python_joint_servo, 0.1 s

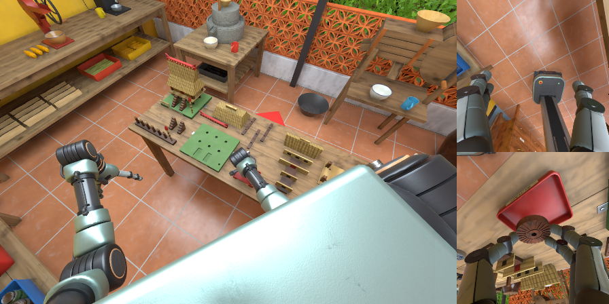R joints 5 -1 71 -22 -72 4, 444 -313 836, 8 -34 -94, 100 4 7, 45, tips 0 -31 145, 12 34 146, -12 27 146. L joints 24 0 79 0 -104 90, 545 237 1011, 0 0 -100, 0 -100 0, 126, tips 0 75 145, 12 -74 147, -12 -74 147. Torso joints 933. Base. Head -26 57. Camera 117 -31 1680, 48 -23 -84, -44 -90 0
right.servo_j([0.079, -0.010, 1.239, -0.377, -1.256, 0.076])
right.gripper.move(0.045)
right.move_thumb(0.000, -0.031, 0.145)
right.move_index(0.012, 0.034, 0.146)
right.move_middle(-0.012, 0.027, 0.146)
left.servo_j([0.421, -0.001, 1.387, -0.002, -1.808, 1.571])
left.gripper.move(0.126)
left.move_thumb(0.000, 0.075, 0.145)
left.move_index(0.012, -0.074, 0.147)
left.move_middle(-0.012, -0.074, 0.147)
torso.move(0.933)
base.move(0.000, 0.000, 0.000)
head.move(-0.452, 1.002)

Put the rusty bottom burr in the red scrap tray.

right.servo_j([0.087, -0.011, 1.225, -0.378, -1.249, 0.079])
right.gripper.move(0.030)
right.move_thumb(0.000, 0.004, 0.131)
right.move_index(0.012, 0.002, 0.136)
right.move_middle(-0.012, 0.001, 0.136)
